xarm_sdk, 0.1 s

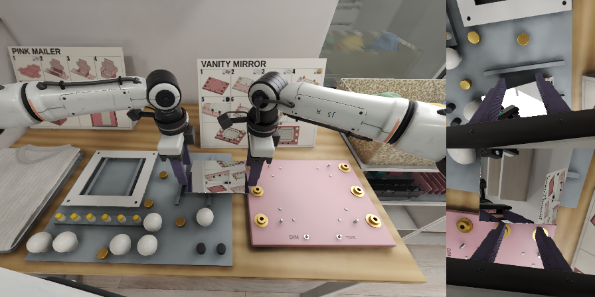R 490 17 63, 0 2 -100, 98 22 0, 60. L 450 206 64, 0 -1 -100, 98 22 0, 60. Base. Camera 148 19 513, 67 16 -73, 23 -97 0
right.set_servo_cartesian([490.4, 16.7, 63.5, 179.9, -1.1, 102.5])
right.set_gripper_position(399)
left.set_servo_cartesian([449.6, 206.5, 64.2, -180.0, 0.8, 102.4])
left.set_gripper_position(398)
base.move(0.0, 0.0, 0.0)

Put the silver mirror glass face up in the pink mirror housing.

right.set_servo_cartesian([489.1, 4.5, 65.0, 180.1, -1.9, 102.3])
right.set_gripper_position(402)
left.set_servo_cartesian([452.0, 183.9, 65.9, -180.1, 2.0, 102.7])
left.set_gripper_position(396)
base.move(-0.1, 0.2, 0.0)
